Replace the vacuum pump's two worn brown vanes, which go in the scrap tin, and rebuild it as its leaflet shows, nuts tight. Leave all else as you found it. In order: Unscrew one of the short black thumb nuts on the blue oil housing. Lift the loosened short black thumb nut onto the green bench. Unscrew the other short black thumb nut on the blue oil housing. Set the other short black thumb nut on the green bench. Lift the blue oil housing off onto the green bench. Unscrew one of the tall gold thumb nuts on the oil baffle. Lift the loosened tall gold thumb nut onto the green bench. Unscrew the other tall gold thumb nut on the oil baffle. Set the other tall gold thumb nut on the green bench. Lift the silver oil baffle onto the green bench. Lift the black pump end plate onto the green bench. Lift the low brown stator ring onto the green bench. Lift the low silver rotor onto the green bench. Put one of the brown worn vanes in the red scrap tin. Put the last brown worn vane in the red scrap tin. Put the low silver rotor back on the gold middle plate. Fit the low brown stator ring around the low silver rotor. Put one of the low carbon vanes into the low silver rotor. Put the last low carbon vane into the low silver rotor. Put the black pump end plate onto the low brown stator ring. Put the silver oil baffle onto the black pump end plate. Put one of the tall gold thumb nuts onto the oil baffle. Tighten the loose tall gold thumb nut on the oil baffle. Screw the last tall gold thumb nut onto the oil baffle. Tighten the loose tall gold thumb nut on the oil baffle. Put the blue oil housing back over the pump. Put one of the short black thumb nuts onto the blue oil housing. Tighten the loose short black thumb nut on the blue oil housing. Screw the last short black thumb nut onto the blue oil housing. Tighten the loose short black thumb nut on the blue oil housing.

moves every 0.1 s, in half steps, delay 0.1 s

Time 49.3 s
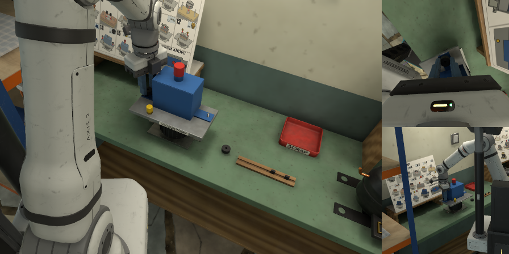C547 R475636411502600499563500577023e466524334

R498498500500384500500
R499498502500384500500
R499498502500382500500
R499498502500382500500
R500498502500382500500
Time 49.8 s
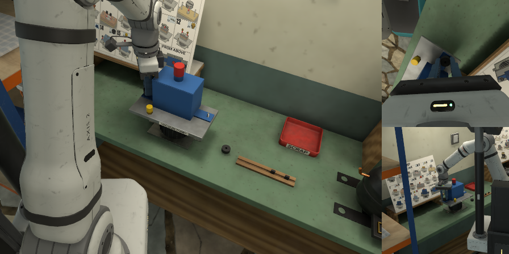C547 R477636408501600501463500593023e466525334

R500498502500384500500
R500498502500384500500
R500498502500382500500
R500498500500382500500
R500498500500382500500
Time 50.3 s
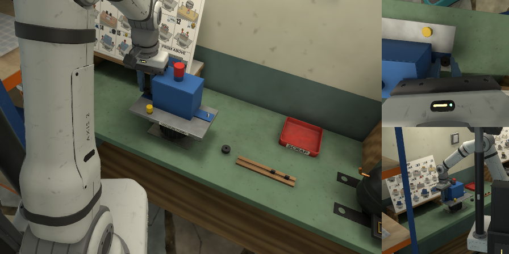C547 R479636408500600502401500512023e466525334

R500498500500384500500
R500498500500384500500
R500498502500382500500
R500498502500382500500
R500498502500384500500
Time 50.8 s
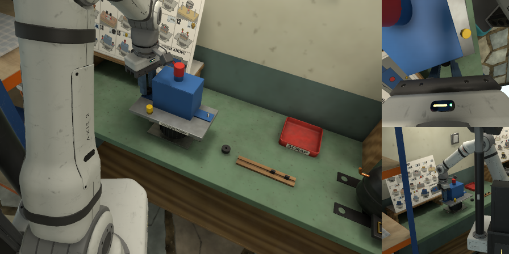C547 R481636411499600500442499418023e466525334

R500498502500384500500
R500498502500382500500
R500498502500382500500
R500498502500382500500
R500498502500384500500
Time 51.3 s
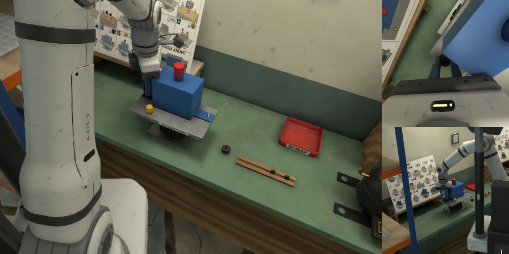C547 R479636413499600499544499410023e466525334

R500498502500392500500
R500498502500430500500
hold
R500498502500496500500
hold
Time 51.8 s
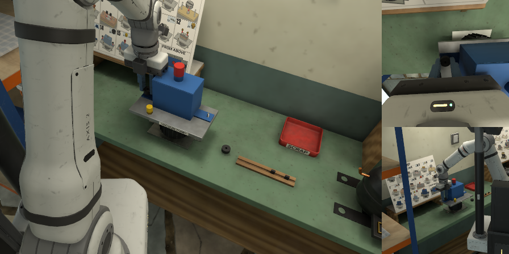C547 R477636413500600498593499463023e466524334

R500498502500500500514
R500498502500500500509
hold
hold
R500500498500510500500
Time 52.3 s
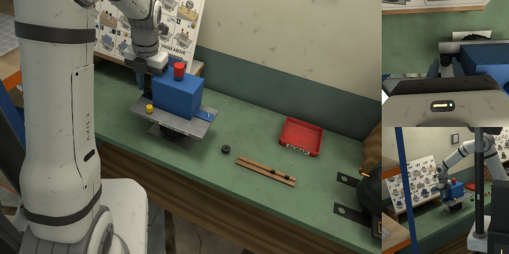C547 R477636413500600498593499464032e466524334

R500500498500548500500
R500500498500590500500
R500500500500610500500
R500500500500614500500
R500500500500616500500
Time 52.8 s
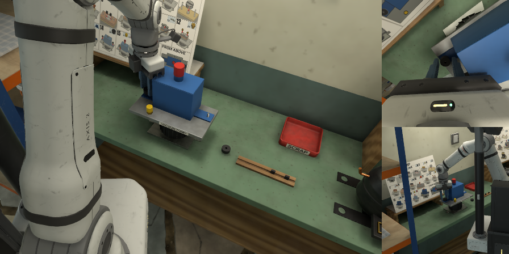C547 R479636413499600499553499415032e466524334

R500500500500616500500
R500500500500616500500
R500500500500616500500
R500500500500614500500
R500500500500614500500
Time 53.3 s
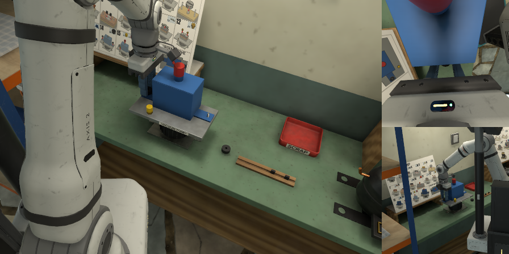C547 R481636411498600500451499413032e466524334

R499500502500616500500
R499498502500616500500
R498498500500614500500
R500500498500614500500
R500500498500616500500
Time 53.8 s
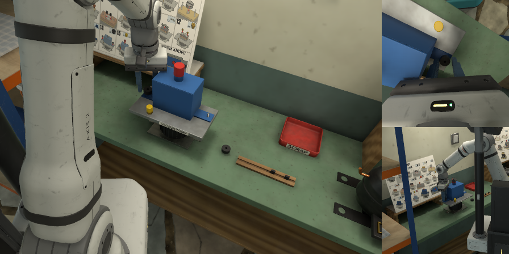C547 R479636409500600502400500499032e466524334

R500500500500616500500
R500498500500616500500
R502498500500616500500
R502500500500614500500
R500500500500614500500
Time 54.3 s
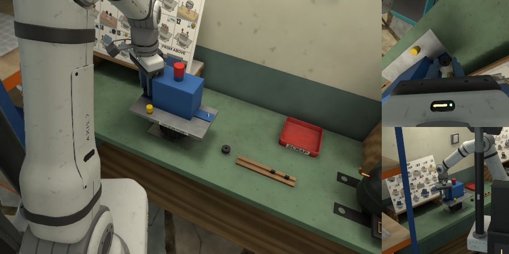C547 R477636408501600501450500587032e466524334

R500500500500616500500
R500500500500616500500
R500500500500616500500
R500500500500614500500
R500500498502614500500
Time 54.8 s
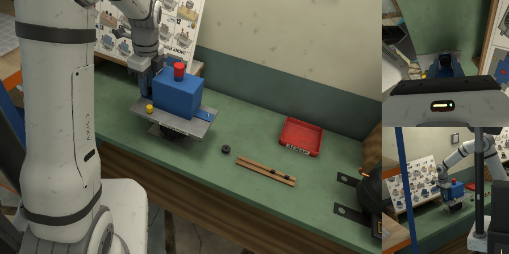C547 R475636411501600499551500586032e466525334

R500498498502608500487
R500498500500568500500
R500500502500526500500
R500500500
hold
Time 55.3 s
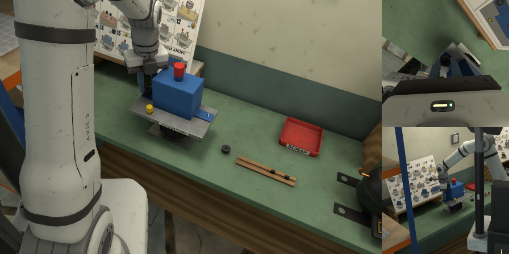C547 R476636412501600499592500540023e466524334

hold
R500500500500500500495
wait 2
R500500500500452500500
R500500500500406500500
R498500500500386500500
R500500500500386500500
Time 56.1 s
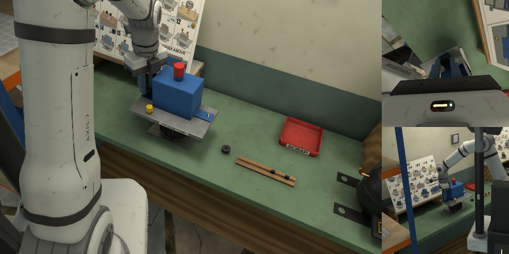C547 R475636411501600499566499575023e466524333

R500502500500384500500
R500502500500384500500
R500500500500384500500
R500500500500384500500
R500500500500384500500
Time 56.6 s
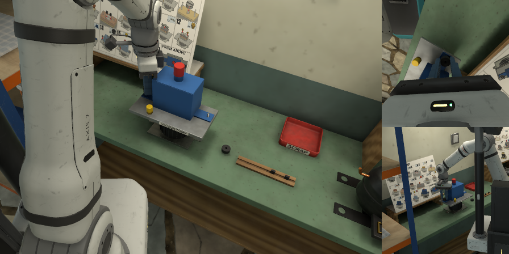C547 R476636408501600501467499594023e466524333

R500500502500386500500
R500500502500386500500
R499500502500384500500
R499500502500384500500
R499500502500384500500
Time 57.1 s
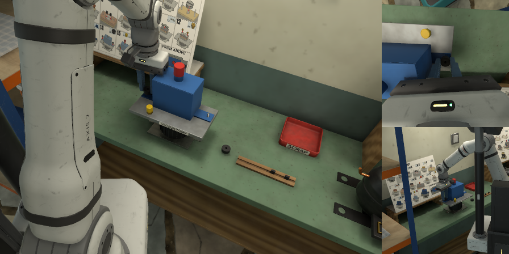C547 R479636408500600501402499518023e466524333

R499502502500384500500
R499502502500384500500
R499502502500386500500
R499500502500386500500
R499500502500384500500
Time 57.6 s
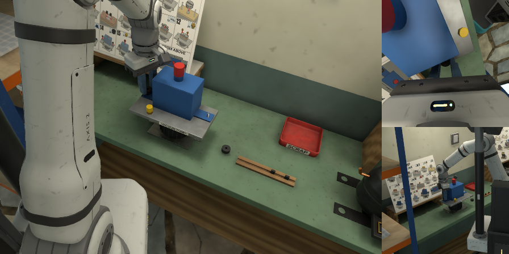C547 R481635410499600500436499423023e466524334

R499500502500384500500
R499502502500384502500
R499502502500384502500
R498502500500384500500
R498502500500384500500
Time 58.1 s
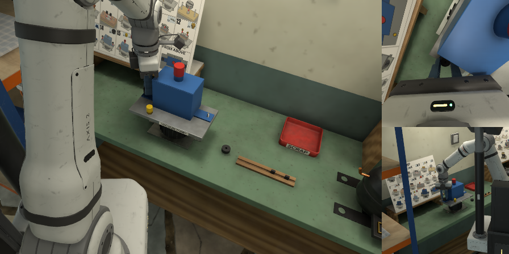C547 R479635413499600499536499407023e466524334

R498502500500386500500
R498502500500394500500
R498502500500432502500
R498502500500472502500
hold
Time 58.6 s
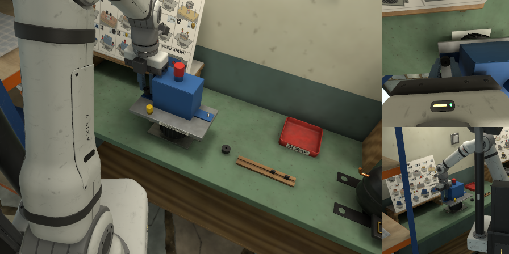C547 R477635413500600498593499463023e466524334

hold
R498502500500502500514
R498502500500502500509
hold
hold
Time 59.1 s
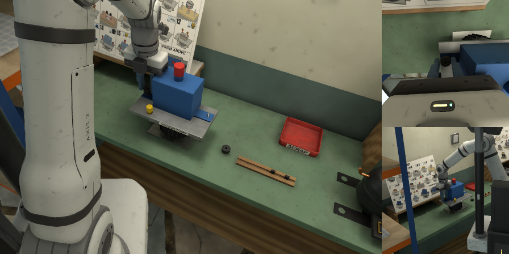C547 R477636413500600498593499464032e466524334

R500500500500508500500
R500500498500548500500
R500498498500590500500
R500498500500610500500
R500498500500614500500
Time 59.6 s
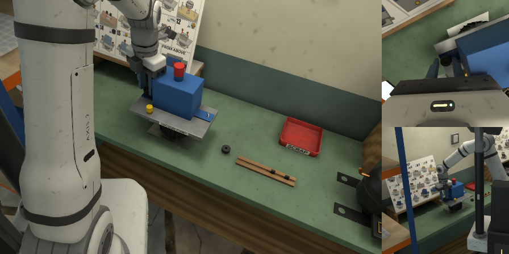C547 R478636413499600498569499428032e466524334

R500500500500616500500
R500500500500616500500
R500500500500616500500
R502500500500616500500
R501500498500614500500
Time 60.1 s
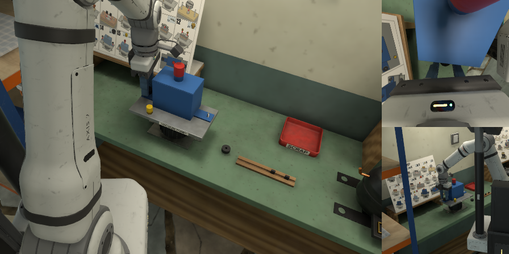C547 R480636412498600500471499404032e466524334

R500500500500614500500
R500500500500616500500
R500498500500616500500
R500498500500616500500
R500500500500614500500
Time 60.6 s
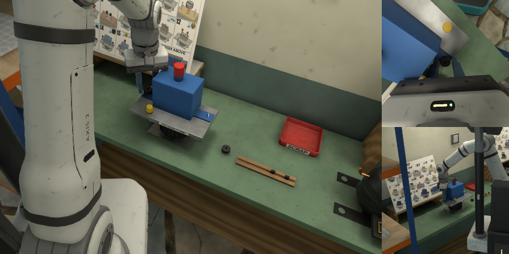C547 R480635409499600502402500478032e466524333

R500502500500614500500
R500500500500616500500
R500500500500616500500
R498500500500614500500
R500500500500614500500
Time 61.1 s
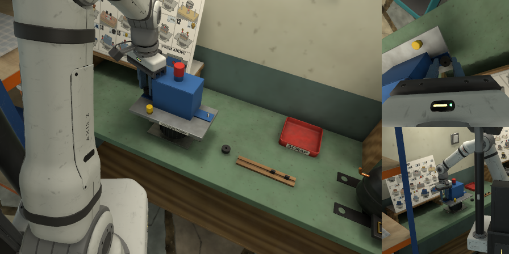C547 R477636408501600501433500574032e466524333

R500500500500616500500
R502500500500616502500
R500500500500616500500
R500500500500616500500
R500498500500614500500
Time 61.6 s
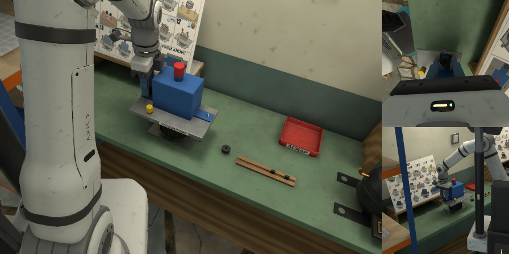C547 R475636410502600500532500595032e466524334

R502498500500614500500
R500498500500608500487
R500500500500568500500
R500500500500526500500
hold
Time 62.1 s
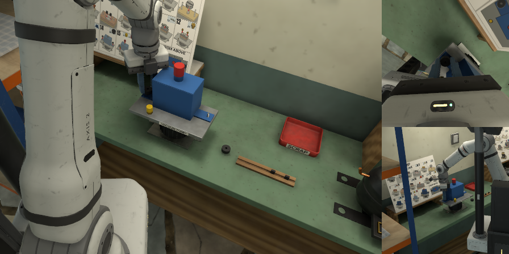C547 R476636412501600499591500541024e466524334

hold
R500500500500500500495
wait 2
R500500500500452500500
R500500500500406500500
R500500500500386500500
R500500500500384500500
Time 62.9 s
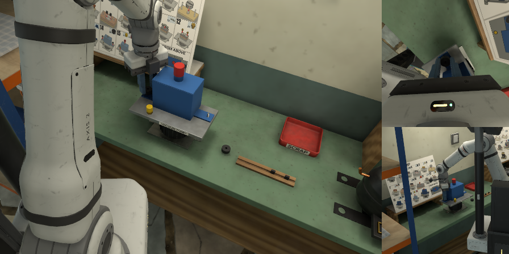C547 R475636411501600499574500568023e466524334

R500500500502384500500
R500500500500386500500
R500500500500386500500
R498500500500384500500
R500500500500384500500
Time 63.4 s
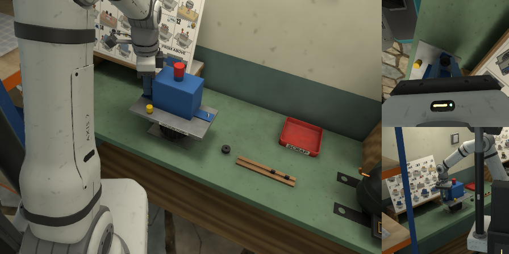C547 R476635409501600501478500598023e466524333

R500500500500384500500
R500500500500384500500
R500500502500384500500
R500500502500384500500
R499500502500386500500
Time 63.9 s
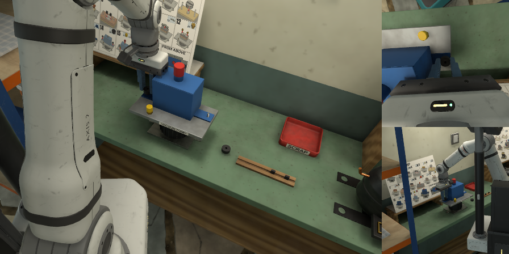C547 R479635408500600501404500528023e466524333

R499500502500386500500
R499500502500384500500
R499500502500384500500
R499500502500384500500
R499498502500384500500
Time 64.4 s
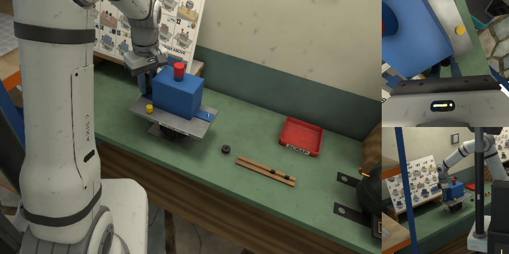C547 R481635410499600501428500430023e466524333

R499498502500384500500
R498500500500386500500
R498500500500386500500
R498500500500384500500
R498498500500384500500
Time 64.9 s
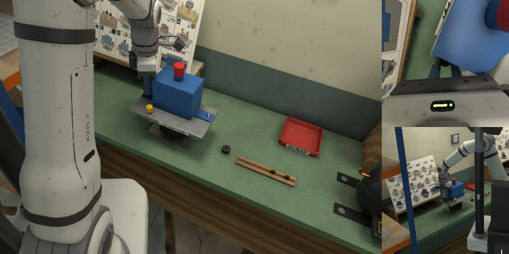C547 R480635413499600499525500403023e466524333

R498498500500384500500
R498498500500392500500
R498500500500432500500
R498500500500474500500
hold
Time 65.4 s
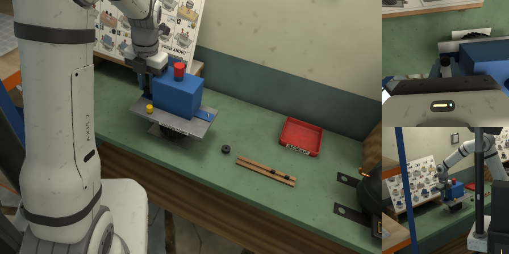C547 R477635413500600499592499462023e466524333

hold
R498500500500502500515
R498500500500502500509
hold
hold
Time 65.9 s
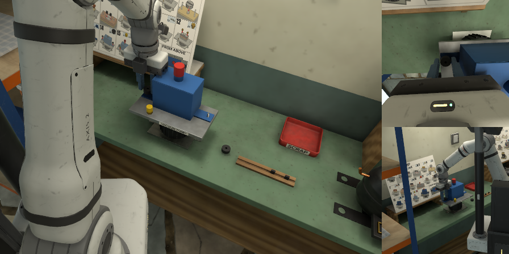C547 R477635413500600499593499464033e466524333

R502498500500508500500
R502500500500548500500
R500500500500590500500
R500500500500610500500
R500500500500614500500
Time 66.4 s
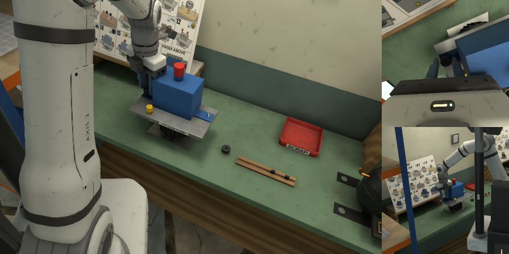C547 R478635413499600499569500428032e466524333

R500500498500616500500
R500500500500616500500
R500500500500616500500
R500500500500614500500
R500500500500614500500
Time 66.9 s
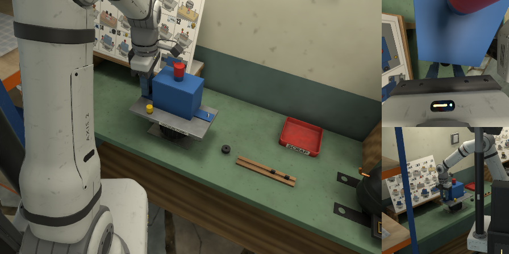C547 R480635412499600500471500404032e466524333

R500500500500616500500
R500500498500616500500
R500500498500616500500
R501500498500614500500
R502500500500614502500
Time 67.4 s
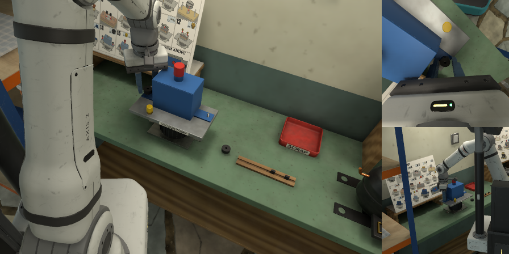C547 R480635409500600501402500478032e466524333

R500500500500616502500
R500498500500616500500
R500498500500616500500
R500498500500614500500
R500500500500614500500
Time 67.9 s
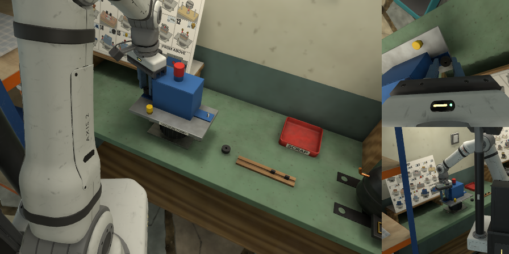C547 R477635408501600502433499574032e466524333

R499500502500616500500
R499500502500616500500
R500498502500616500500
R500498500500614500500
R500500500500614500500
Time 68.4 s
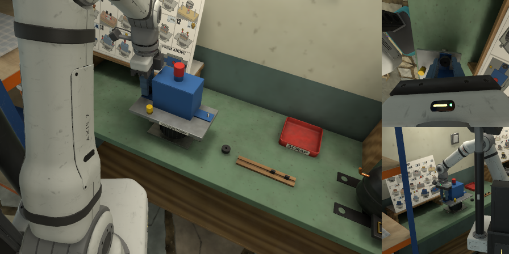C547 R475635410502600500532500595032e466524333

R500500500500616500500
R500500500500608500487
R500500498500568500500
R500500498500526500500
hold
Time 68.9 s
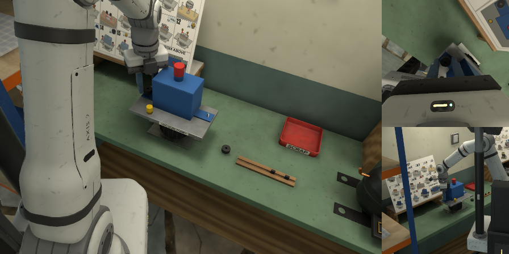C547 R475635412501600499591500540026e466524333

hold
hold
R498500500500500500495
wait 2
R500500500500452500500
R500500500500406500500
R500500500500386500500
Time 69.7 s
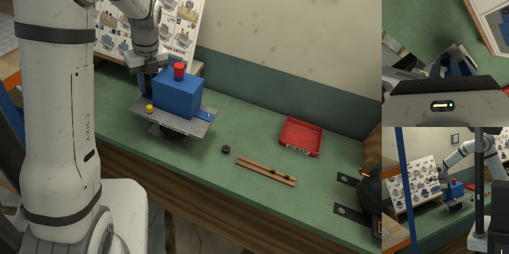C547 R475635411501600499580500560023e466524333

R500500500500384500500
R500500500500384500500
R500500500500386500500
R500500500500386500500
R500500500500384500500
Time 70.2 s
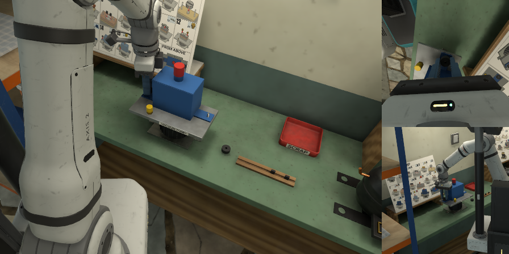C547 R476635409502600501488500599023e466524333

R500502500500384500500
R500502500500384500500
R500500500500384500500
R500500500500384500500
R500500500500386500500
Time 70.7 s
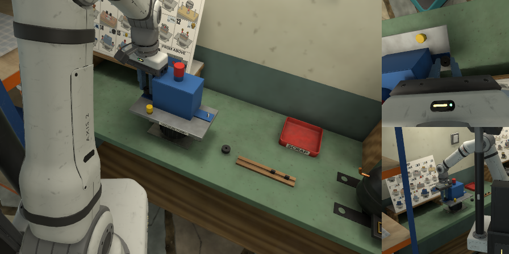C547 R479635408500600502407500538023e466524333

R500500502500386500500
R500502502500384500500
R500502500500384500500
R500502500500384500500
R500502500500384500500
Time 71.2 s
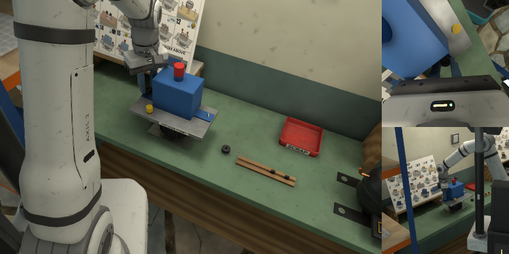C547 R481635410499600501421500438023e466524333

R500502500500384500500
R500500500500386500500
R500502500500386500500
R498500500500384500500
R500500500500384500500
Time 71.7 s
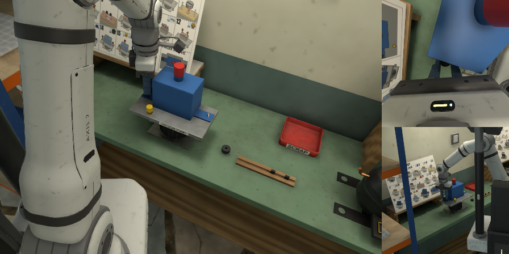C547 R480635413498600499515500401023e466524333

R500500500500384500500
R500500500500384500500
R500500500500392500500
R500500500500432500500
R500500500500474500500
